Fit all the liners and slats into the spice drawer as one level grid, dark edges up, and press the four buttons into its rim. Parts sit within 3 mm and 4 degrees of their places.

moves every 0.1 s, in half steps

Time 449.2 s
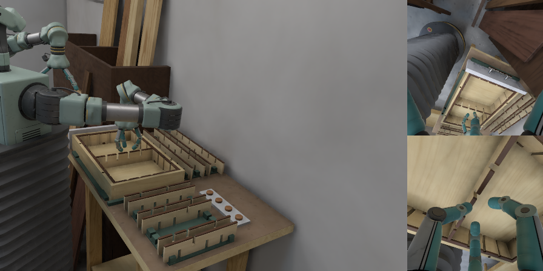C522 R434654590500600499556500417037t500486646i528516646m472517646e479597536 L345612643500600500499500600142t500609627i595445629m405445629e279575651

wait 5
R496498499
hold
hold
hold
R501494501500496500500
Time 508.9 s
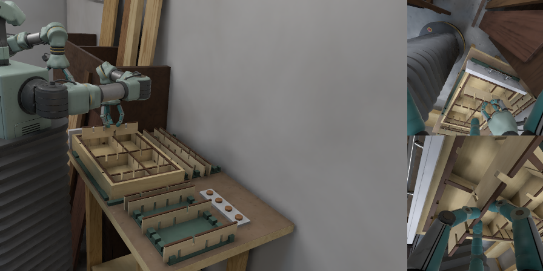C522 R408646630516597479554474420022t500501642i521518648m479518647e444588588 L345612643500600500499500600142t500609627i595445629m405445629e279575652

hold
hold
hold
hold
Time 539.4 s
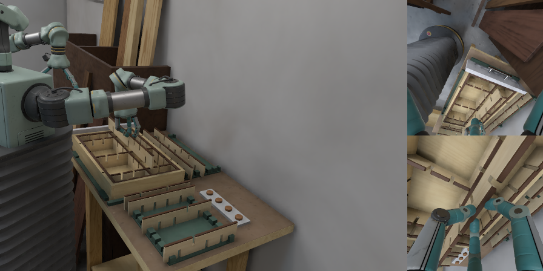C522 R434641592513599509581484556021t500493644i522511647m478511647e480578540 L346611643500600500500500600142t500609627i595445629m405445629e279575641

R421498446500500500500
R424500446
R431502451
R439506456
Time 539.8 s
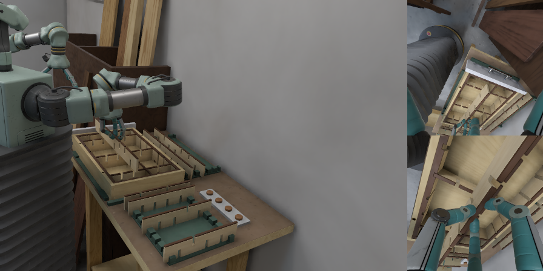C522 R423641584514599509581483556021t500493644i522511647m478511647e477579547 L346612643500600500499500600142t500609627i595445629m405445629e279575641

R452508466
R463506475
R479502484
R489500492
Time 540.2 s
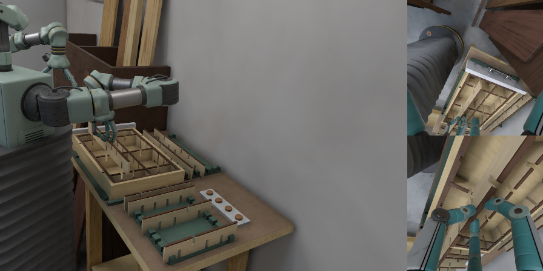C522 R416643579514599509581484556021t500493644i522511647m478511647e474580553 L346612643500600500499500600142t500609627i595445629m405445629e279575641

hold
hold
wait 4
R501498499
hold
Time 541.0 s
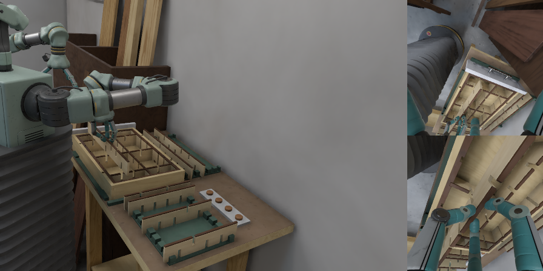C522 R415643579513599509581484556021t500493644i522511647m478511647e474580553 L346612643500600500499500600142t500609627i595445629m405445629e279575641

hold
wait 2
R497498497
R497498494
R497502494
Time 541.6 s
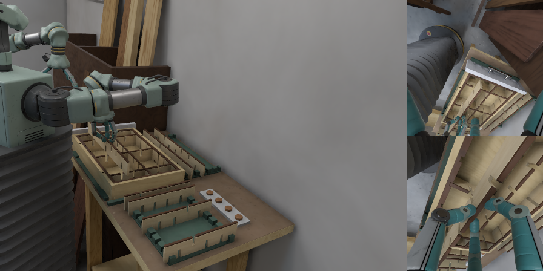C522 R415643579513599509581484556021t500493644i522511647m478511647e474580553 L346612643500600500499500600142t500609627i595445629m405445629e279575641

R497506494
R497508494
R497508494
R499506496499500501500
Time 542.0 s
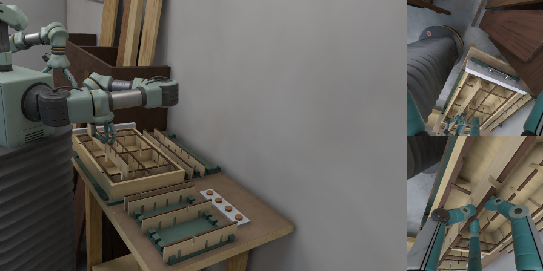C522 R415645579513599509581484556021t500493644i522511647m478511647e474581553 L346612643500600500499500600142t500609627i595445629m405445629e279575641

hold
R500500497
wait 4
R501498499
hold
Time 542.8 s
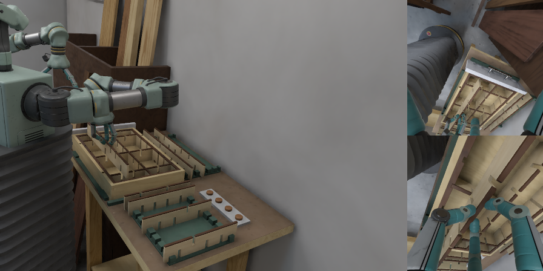C522 R415646579513599508581485556021t500493644i522511647m478511647e474582553 L346612643500600500499500600142t500609627i595445629m405445629e279575641

R501500499
R500500497
R500502497
hold
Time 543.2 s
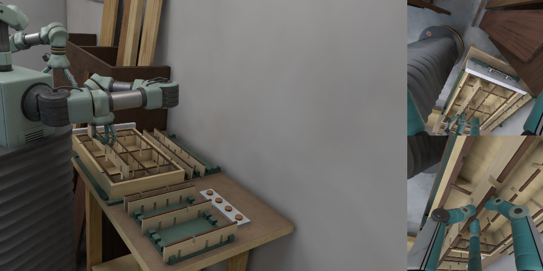C522 R415646579513599508582485556021t500493644i522511647m478511647e474583553 L346612643500600500499500600142t500609627i595445629m405445629e279575641

R500500497
R500500497
R500502497
R497500497
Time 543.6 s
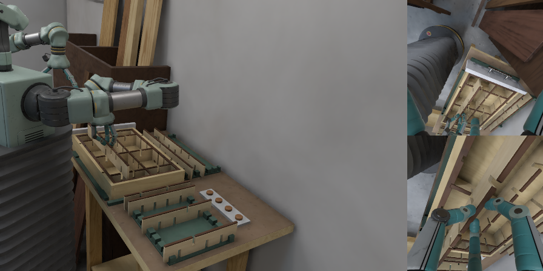C522 R416647579513599508582485556021t500493644i522511647m478511647e475583553 L346612643500600500499500600142t500609627i595445629m405445629e279575641

R497500497
hold
R499498499
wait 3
R500498497
R499500496
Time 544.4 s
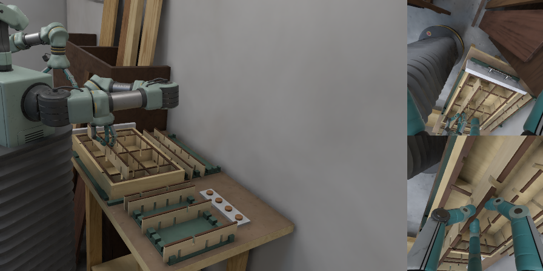C522 R415647579513599508582485556021t500493644i522511647m478511647e474583553 L346612643500600500499500600142t500609627i595445629m405445629e279575641

R499502496
R499504496501500501500
R499506499
R499510499
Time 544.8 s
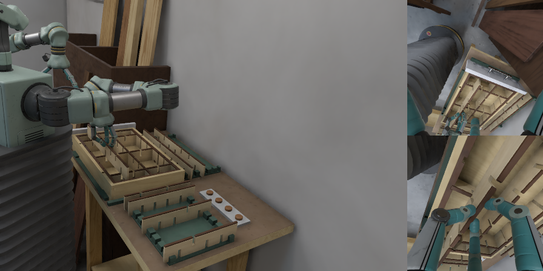C522 R415648579512599509582485556021t500493644i522511647m478511647e475584553 L346612643500600500499500600142t500609627i595445629m405445629e279575641

R499512499
R497514497
R500512497
R500512497
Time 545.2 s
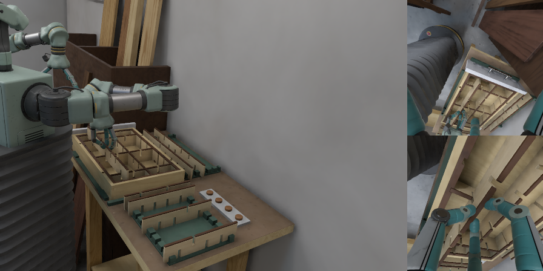C522 R415651579512599509582485556021t500493644i522511647m478511647e474586553 L346612643500600500499500600142t500609627i595445629m405445629e279575641

R500512497
R499512496
R499512499
R499512499
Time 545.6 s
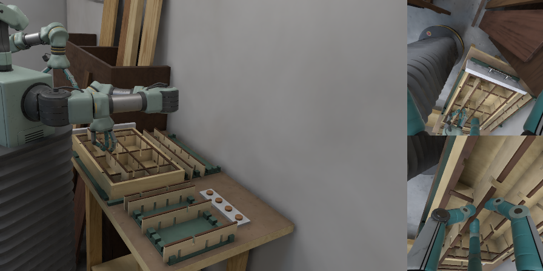C522 R415653579512599509582485556021t500493644i522511647m478511647e475588553 L346612643500600500499500600142t500609627i595445629m405445629e279575641

R499510499
R500510497
R500508497
R500506497
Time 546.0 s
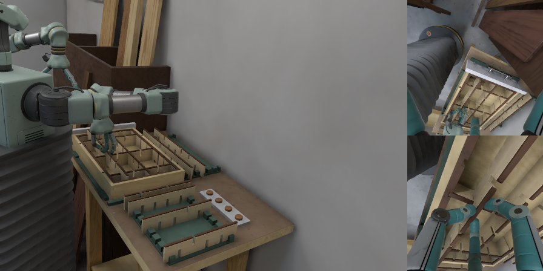C522 R415656579512599509582485556021t500493644i521511647m478511647e475589553 L346612643500600500499500600142t500609627i595445629m405445629e279575641

R499504499
hold
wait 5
R499498499
R499496499499500499500
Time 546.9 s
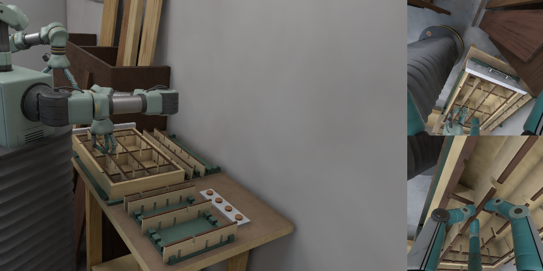C522 R415656579512599509582485556021t500493644i521511647m478511647e475590553 L346612643500600500499500600142t500609627i595445629m405445629e279575641

hold
R497494500496500499500
R497494500
R497492500496500499500
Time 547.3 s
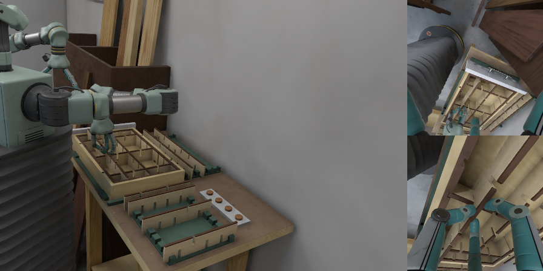C522 R415656579512599508582486556021t500493644i521511647m478511647e474589554 L346612643500600500499500600142t500609627i595445629m405445629e279575641

hold
R499492499
R499492499499500499500
hold
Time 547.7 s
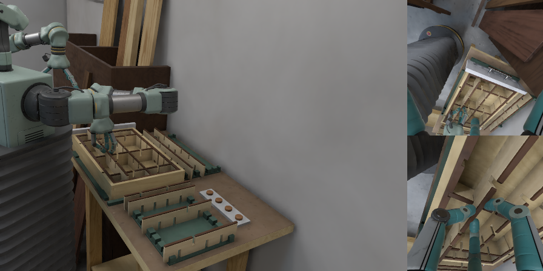C522 R415655579513599506582486556021t500493644i521511647m478511647e474589554 L346612643500600500499500600142t500609627i595445629m405445629e279575641

R499494499496500499500
hold
hold
hold
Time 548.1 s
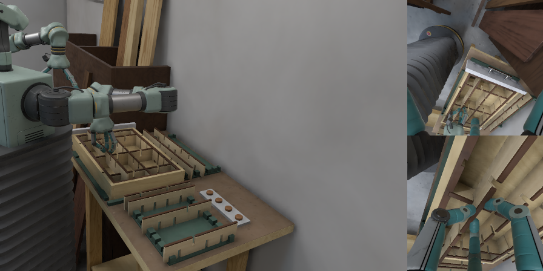C522 R415655579513599505581486556021t500493644i521511647m478511647e473588555 L346612643500600500499500600142t500609627i595445629m405445629e279575641

hold
R499498496
hold
R499500496
hold
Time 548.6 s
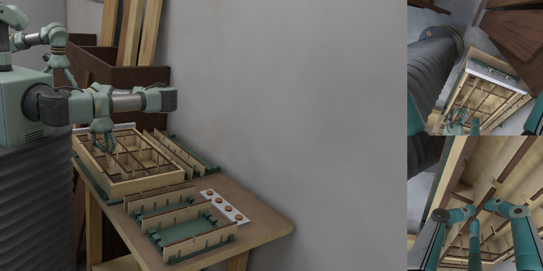C522 R415655579513599505582486556021t500493644i521511647m478511647e473588555 L346612643500600500499500600142t500609627i595445629m405445629e279575641

R501502496501500501500
R501502496
R501504496
R500504497501500501500
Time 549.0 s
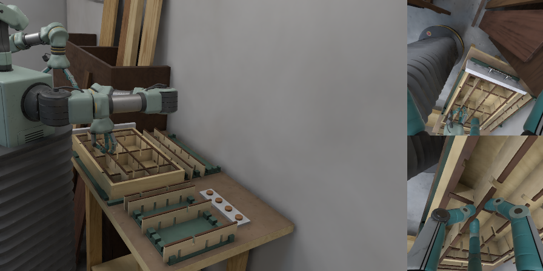C522 R415656579513599505582487556021t500493644i521511647m478511647e474589554 L346612643500600500499500600142t500609627i595445629m405445629e279575641

hold
hold
R500500497
hold
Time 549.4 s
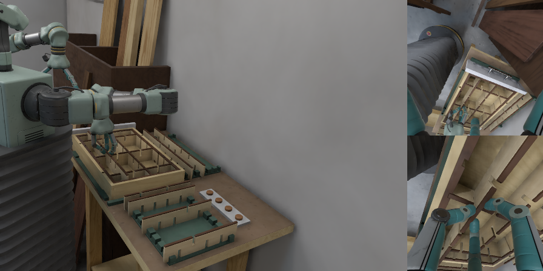C522 R415657579512599505582487556021t500493644i521511647m478511647e474589554 L346612643500600500499500600142t500609627i595445629m405445629e279575641

hold
hold
Rt500498498i502501500m501500500
Rt500491498i504502500m501500500
Ri505503500m500499500
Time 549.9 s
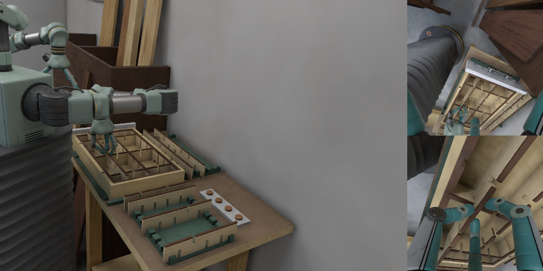C522 R415657579512599505582487556025t500490643i523512647m478512647e474590554 L346612643500600500499500600142t500609627i595445629m405445629e279575641

Rt500490498
Rt500496502i501500500m499499500
Rt500499504i498499500m499501500
Ri497499500m499502500
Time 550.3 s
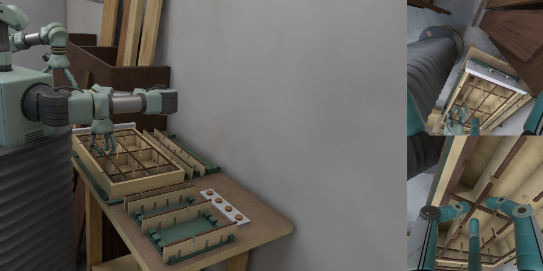C522 R415657579512599505582487556032t500482645i525513647m478511647e474590554 L346612643500600500499500600142t500609627i595445629m405445629e279575641

hold
hold
hold
R500484500
R503472497501502501500
